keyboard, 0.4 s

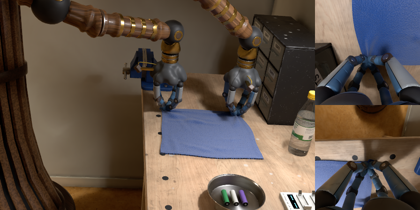R 84 686 1312, 0 100 0, 69 -1 72, 0, tips 0 -7 177, 11 4 178, -2 10 177, -10 0 174. L 349 686 1316, 0 100 0, -68 0 -73, 3, tips 0 14 177, 9 2 178, -2 -8 177, -11 1 175. Camera 1586, 4 46 89, 100 -8 0

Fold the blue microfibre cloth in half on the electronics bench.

R> d1 r30 s30 L> d2 r31 s30 k1 l1 x3
